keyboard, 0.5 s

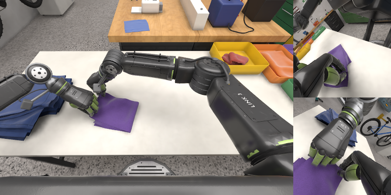R -209 466 344, 0 100 -1, -96 1 28, 0, tips 15 39 125, 21 51 126, 3 51 126, -12 47 122, -28 49 109. L -247 483 253, 5 100 -2, -97 5 25, 0, tips 15 -42 122, 20 -56 125, 4 -57 124, -12 -54 122, -27 -55 109. Base. Head 0 55. Camera 509, 0 82 57, 100 0 0

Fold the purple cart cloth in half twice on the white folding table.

R> r2 w1 k4 q2 j2 L> a3 r17 w7
